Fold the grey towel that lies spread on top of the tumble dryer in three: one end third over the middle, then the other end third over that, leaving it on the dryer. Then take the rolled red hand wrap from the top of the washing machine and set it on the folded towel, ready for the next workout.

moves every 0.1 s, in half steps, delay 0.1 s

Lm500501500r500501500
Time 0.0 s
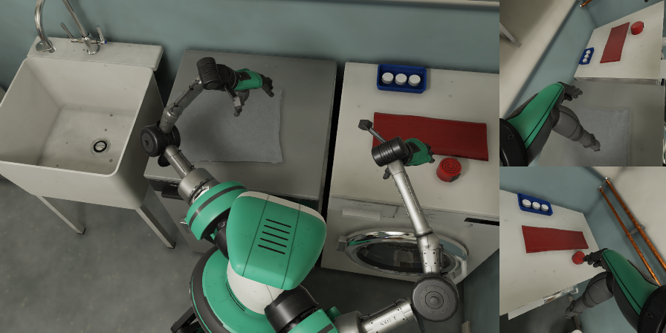C561 R578785406500600501583500556096t515488623i521606624m504606625r487607622l472604602e576762312 L478774455499600499417499444096t515512623i521394624m504394625r487393622l472396602e405791439

L480512515503504501500t500494501i500506501m500506500r500506500l500504502
L450532541507510502500t500489501i500511501m500512500r500512500l500509504e461532468
L428544558509514501500t500489501i500512501m500512500r500512500e450544453
L422548564509514501500t500488500i500512500m500512500r500512500e453540450
L424550564509514501500t500488500i500511500m500512500r500512500l501505503e460536452
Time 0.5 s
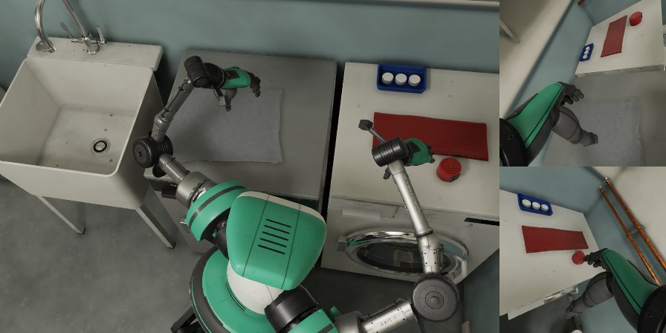C561 R578785406500600501583500556096t515488623i521606624m504606625r487607622l472604602e576762312 L465782466498600505412501452076t515499624i521409626m504408625r488408622l472404606e396798430

L425548561511514501500t500488500i500511500m500512500r500512500l501510503e467532454
L425546561511516503500t500488500i500511500m500512500r500512500l501515502e473526460
L423548562509516503500t500489500i500510500m500510500r500510500l500515501
L423548562509514503500t500495500i500502500m500501500r500505500l500508500
L424548564511514503500t501483497i500509498m500504499r500503500l500504500
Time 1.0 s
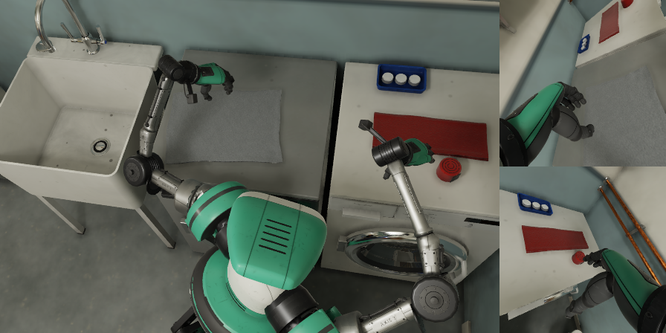C561 R578785406500600501583500556096t515488623i521606624m504606625r487607622l472604602e576762312 L444796483498599513406503465043t515482624i521424626m504424625r488425622l473423609e390805420

L425546561511514503500t500499500i500502500m500502500
L425546561511514501500t500494499i500505499m500504499e495504491
L425548561511516503500t499506501i500498500m500501500
L423550562509516503500i500499500
L426548563511516503500i500498501
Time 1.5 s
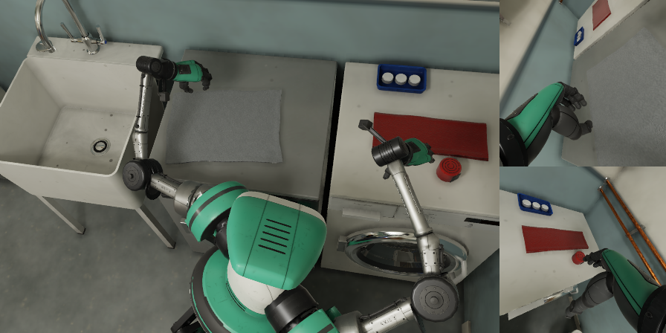C561 R578785406500600501583500556096t515488623i521606624m504606625r487607622l472604602e576762312 L424809500499597522402504479036t515478624i521427625m504427625r488426622l473424609e390807419

L427550563513518502500
L431554560511518503500
L433562555509514503500
L452548540508508504500e510484518
L479520519e503490503
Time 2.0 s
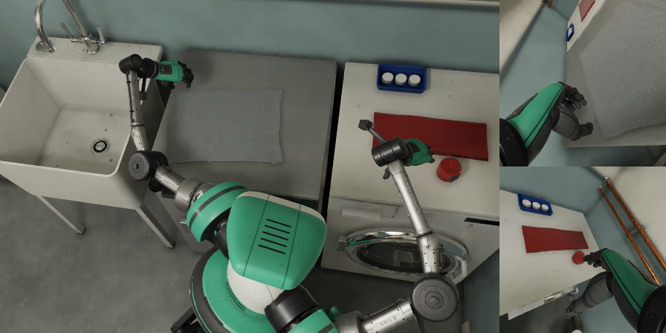C561 R578785406500600501583500556096t515488623i521606624m504606625r487607622l472604602e576762312 L406823515501595530400504492038t515480624i521427626m504427625r488426622l473424609e394805426

R499498498 L497502503
hold
hold
hold
L500498500
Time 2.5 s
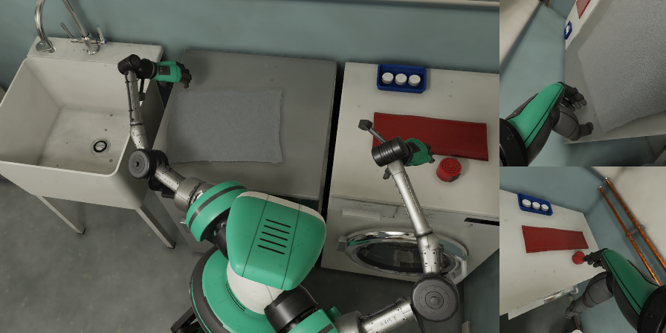C561 R578785406500600501583500556096t515488623i521606624m504606625r487607622l472604602e576762312 L406824516501595531400503492038t515480624i521427626m504427625r488426622l473424609e393805426

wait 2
L500502500
L500520500
L499542498
L499548498
L499544498
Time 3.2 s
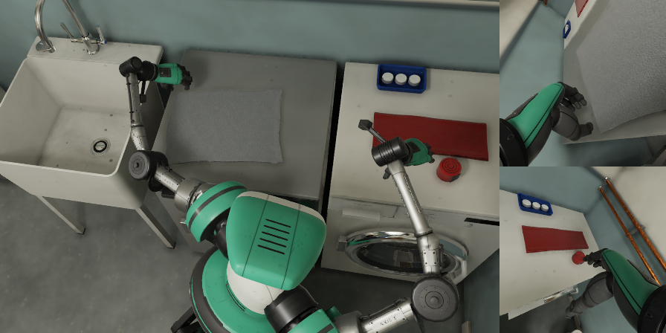C561 R578785406500600501583500556096t515488623i521606624m504606625r487607622l472604602e576762312 L406830515500595531400503492038t515480624i521427626m504427625r488426622l473424609e393807424

L500536500
L500530500
L500516500
hold
hold
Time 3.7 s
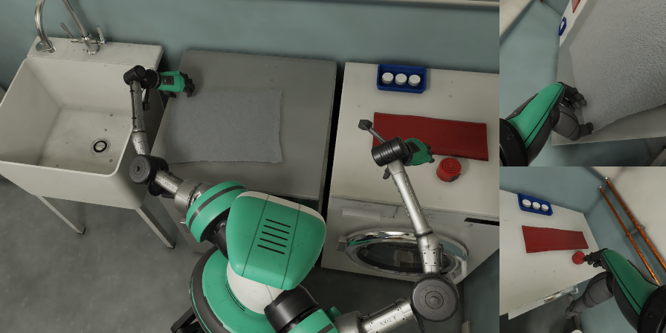C561 R578785406500600501583500556096t515488623i521606624m504606625r487607622l472604602e576762312 L406837516501595531400503492038t515480624i521427626m504427625r488426622l473424609e393810423

hold
hold
L499500498
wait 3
L500504500
L500508500
hold
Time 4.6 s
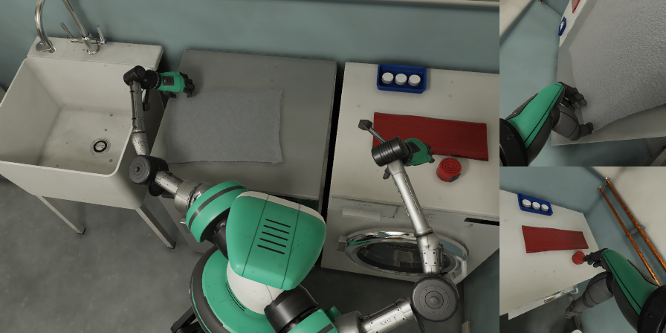C561 R578785406500600501583500556096t515488623i521606624m504606625r487607622l472604602e576762312 L406838515501595531400503492038t515480624i521427626m504427625r488426622l473424609e393810423

L499502498
hold
hold
L503504501t501497500i500503499m500502500r500503500l500503500
L504506501t501495500i500506500m500504500r500505500l500505500
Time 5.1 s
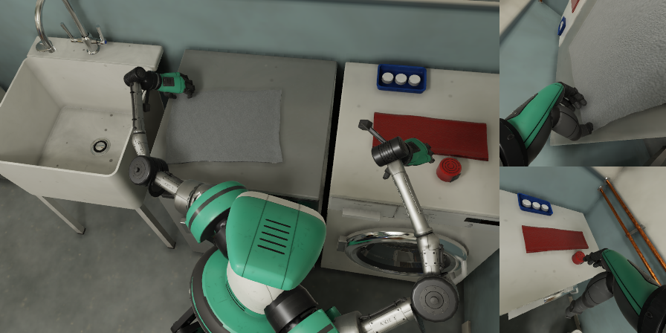C561 R578785406500600501583500556096t515488623i521606624m504606625r487607622l472604602e576762312 L406838515501595531400503492038t514480624i521427626m504427625r488426622l473424609e393810423

L504504501i500505500r500505500l500505500
L504504501t501496500i500504500m500504500r500505500l500505500
L505504503t500496500i500505500m500504500r500505500l500505500
L504504501t500496500i500505500m500504500r500505500l500505500
L504504501t500496500i500505500m500504500r500505500l500505500
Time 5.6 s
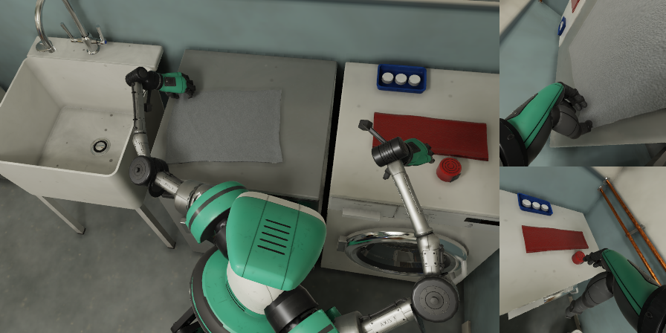C561 R578785406500600501583500556096t515488623i521606624m504606625r487607622l472604602e576762312 L407839515501595531400503492026t514474624i521434625m504433625r488434622l473432609e393811423

L504504501t501496500i500505500m500504500r500505500l500505500
L504504501t501496500i501505500m500504500r500505500l500505500
L504506501t501496500i501505500m500504500r500505500l500505500
L504506501t500496500i500506500m500504500r500505500l500505500
L504506501t500495500i500505500m500504500r500505500l500505500
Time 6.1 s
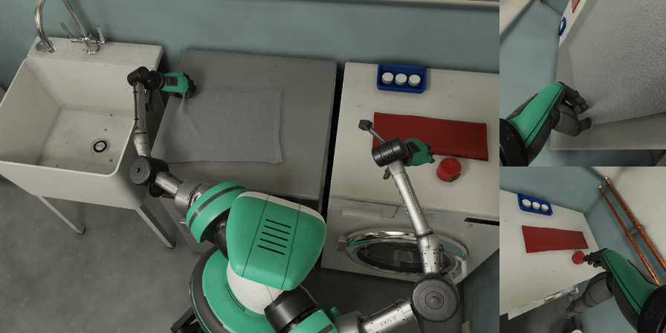C561 R578785406500600501583500556096t515488623i521606624m504606625r487607622l472604602e576762312 L409839515501595531400503492014t515469624i521441625m504439625r488442622l472440609e393811422

Lt500495500i500506500m500504500r500505500l500505500
L503500501t500495500i500506500m500504500r500505500l500505500
L520474502497500503500t500495500i500507499m500504500r500506500l500505500
L542444501495500504500t500494499i500508498m500504500r500506500l500505500e502474514
L554424500495500504500t500492499m500505500
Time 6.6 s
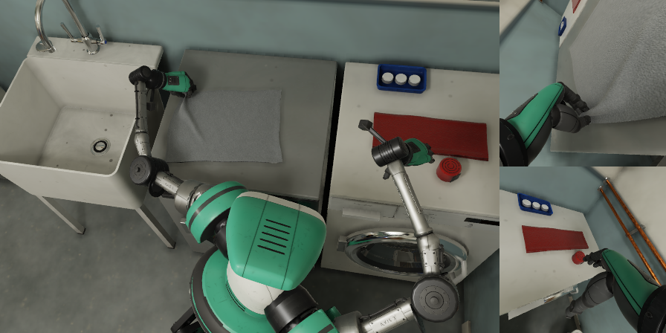C561 R578785406500600501583500556096t515488623i521606624m504606625r487607622l472604602e576762312 L412835516500595530400502492004t515465625i521447626m504445625r487450622l472448609e393809424

L556422499493502504500t500497499i500503499m500505500
L561428500493502504500m500506500
L565444500494500506500m500507499
L570480501492498507500t501480494i499510497m500504497
L574516502492500507500t503466486i498517493m501507495
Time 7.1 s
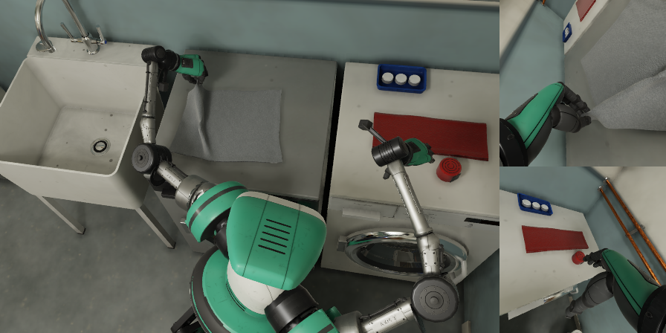C561 R578785406500600501583500556096t515488623i521606624m504606625r487607622l472604602e576762312 L429818516495597524400497493003t515466626i521448626m504450627r488454622l472451609e398802431

L568542502494500506500t505457478i497522489m501510493
L559554500493500504500
L554562500493500504500
L551558501495500504500i497523489
L532536501t505459478
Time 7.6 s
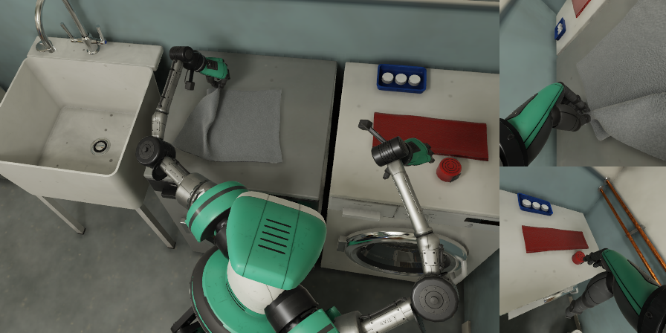C561 R578785406500600501583500556096t515488623i521606624m504606625r487607622l472604602e576762312 L445831516490598517401491493000t515463625i522448626m503449625r488454622l472451609e400802434

hold
Li497524488m502511494
hold
Lt505458478
hold
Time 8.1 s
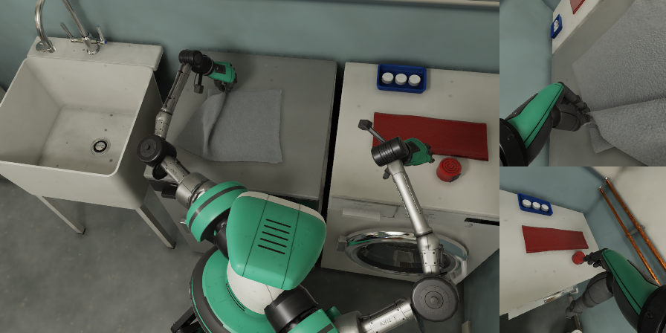C561 R578785406500600501583500556096t515488623i521606624m504606625r487607622l472604602e576762312 L448834516490598516401491493000t515462625i522447626m502450625r488454622l472451609e400802434

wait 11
Lm503510495r500499500
Lt503471487i498514494m503503497r499493501l499494501
Lt500498497i499495499m502488500r499479502l498485501
Lt499517500i499481499m501484500r500478501l499478501
Lt500520500i500481500m501481500r500480500l502480499
Lt500519500i500483499m501486500r501490498l502488499
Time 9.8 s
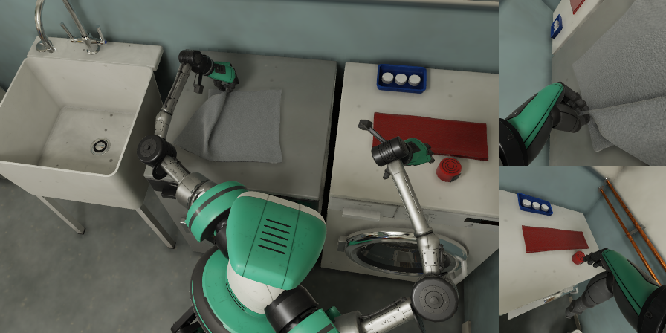C561 R578785406500600501583500556096t515488623i521606624m504606625r487607622l472604602e576762312 L448834516490598516401491493018t515469625i521436626m503437625r487433623l470433611e400802434

Lt500507499i500494499m501493500l502494499
Lt500501499
Lt500499500i500501500l500499500
hold
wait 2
L500494500
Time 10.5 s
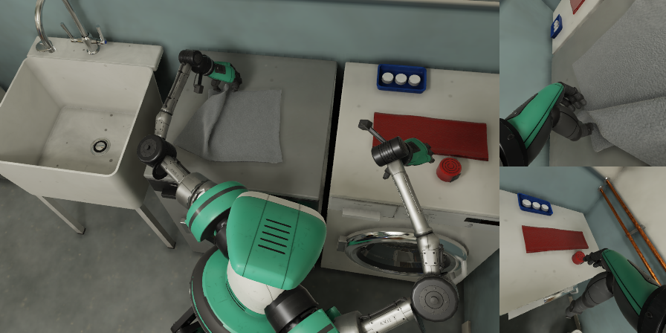C561 R578785406500600501583500556096t515488623i521606624m504606625r487607622l472604602e576762312 L448834516490598516401491493039t515480624i521427625m504426625r488426622l472424609e400802434

L500470500
L496444495
L482430476497506499500
L467430454496514499500
L454446441493522498500
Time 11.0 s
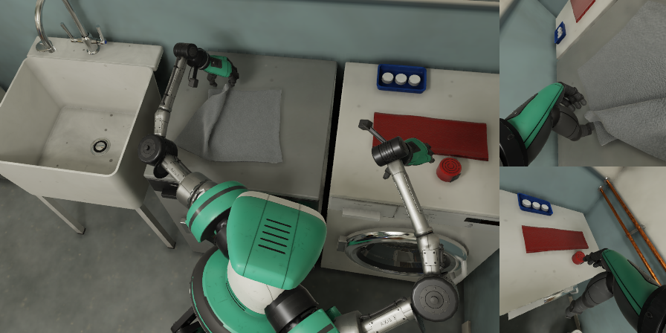C561 R578785406500600501583500556096t515488623i521606624m504606625r487607622l472604602e576762312 L444820511491598516400491497039t515480624i521427625m504426625r488426622l472424609e400802434

L448464435489526497500
L444476428487530498500
L442480424487530498500e480510477
L446484429489530497500e480506477
L450490434489530497500e469484468
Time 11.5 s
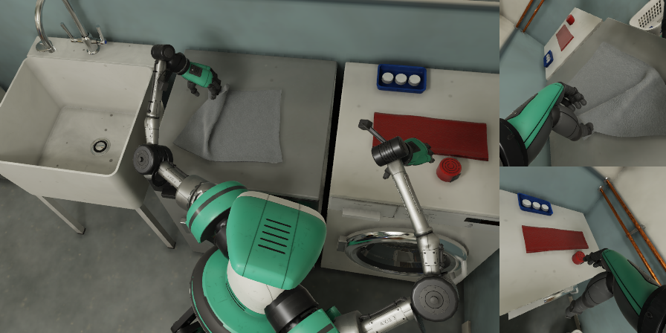C561 R578785406500600501583500556096t515488623i521606624m504606625r487607622l472604602e576762312 L430813492497600508403495524039t515480624i521427625m504426625r488426622l472424609e396805428

L451506438489526499500e459476456
Re499498498 L450524436491520499500e457482442
L454550441493518498500e462502441
L461572449494516500500e472518444
L478558469494510500500
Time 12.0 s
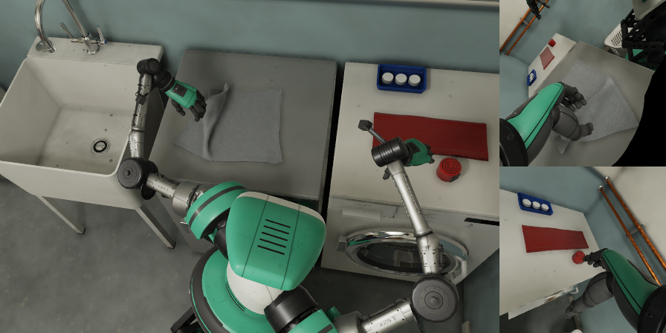C561 R578785406500600501583500556096t515488623i521606624m504606625r487607622l472604602e576762312 L419822476500600502409499542039t515480624i521427625m504426625r488426622l472424609e386804414

L489526487
hold
hold
L497524503
L493546504
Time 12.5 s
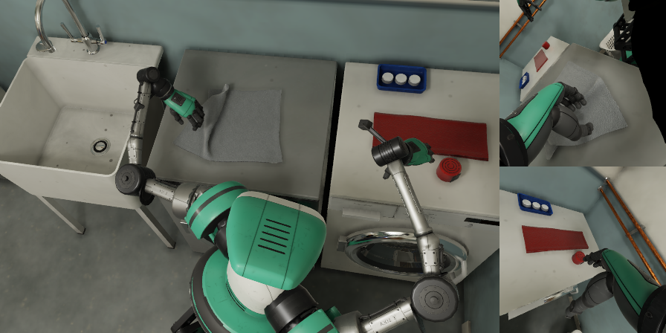C561 R578785406500600501583500556096t515488623i521606624m504606625r487607622l472604602e576762312 L417827475500600500410500543039t515480624i521427625m504426625r488426622l472424609e385805412

L493550504
L495542506
L499536503
L500532500e496502493
L499518498
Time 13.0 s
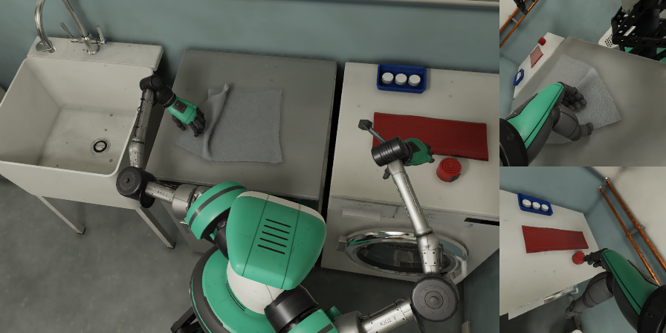C561 R578785406500600501583500556096t515488623i521606624m504606625r487607622l472604602e576762312 L416839476500600500410500543039t515480624i521427625m504427625r488426622l472424609e385808410

hold
Li500499501
Lt501499500m499499501
Lt501497500i500501500m500502500r500503500l500502500
L502508499t501495500i500505500m500504500r500505500l500504500
L504508499m500504500r500505500l500504500
L504508499t500495500m500504500r500505500l500504500
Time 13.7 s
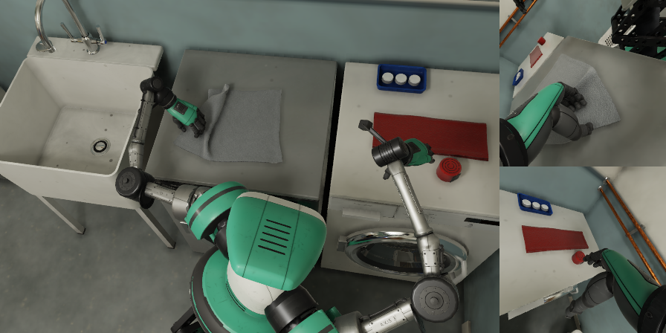C561 R578785406500600501583500556096t515488623i521606624m504606625r487607622l472604602e576762312 L417839475500600500410500543034t515479624i521430625m504430625r488429622l472426609e385807410

L504508499t500496500i500505500m500504500r500505500l500505500
L506508498t500496500m500504500r500505500l500505500
L506508498t500495500i500504500m500504501r500505500l500505500
L506508498i500504500m500504501r500505500l500506500
L504508499t501495500i500504500m500504500r500505500l500506500
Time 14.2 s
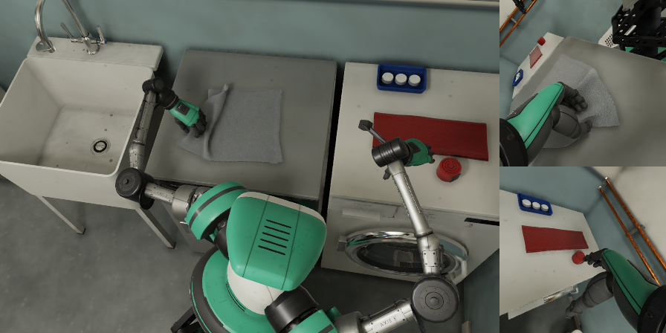C561 R578785406500600501583500556096t515488623i521606624m504606625r487607622l472604602e576762312 L418839474500600500410500543023t514474624i521436625m504436625r488437622l472434610e385808410

L504508499t501495500i500504500m500504500r500505500l501506500
L506508498t501495500i500504500m500504500r500505500l501506500
L506508498t501494500i500504501m500504501r500505500l500506500
L506508498t501494500i500503501m500504501r500505500l500506500
Lt500494499i500504500m500504500r500505500l500506500
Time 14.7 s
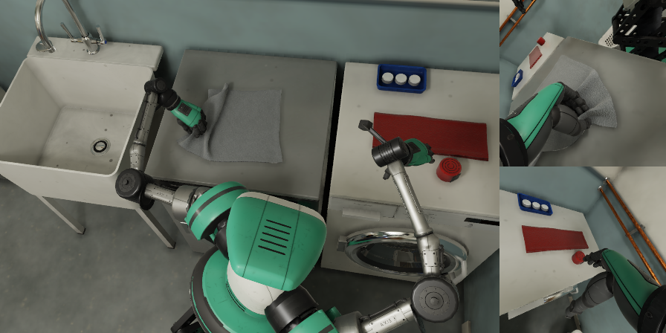C561 R578785406500600501583500556096t515488623i521606624m504606625r487607622l472604602e576762312 L420839474500600500410500544010t515468625i521443625m504443625r488445622l472444610e385808409

L501504497t500494500i500505500m500505500r500505500l500506500
L513476488501494502500t500494500i500505500m500505500r500505500
L525446473501490502500t501493499i500505499m500505500r500504500
Re500500500 L533426466501488504500t501498499i500507498m500506500e492490488
L537424463501488504500t501487496m500503498e493484490
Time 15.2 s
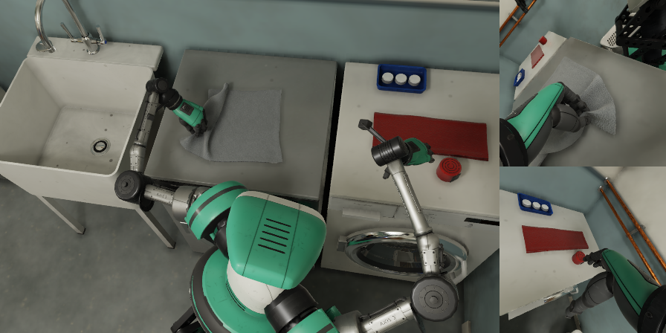C561 R578785407500600501583500556096t515488623i521606624m504606625r487607622l472604602e576762312 L424831470498600501408498539003t514466626i521448626m504449626r488452622l472450610e384808407

L540430460499486504500t503472490i499513495m500506496
L541444458499486504500t505459481i498519491m501508494
L544480455500484506500t506458478i497521489m501510494
L548516453500482506500m501511494
L545542456501484504500e496532468
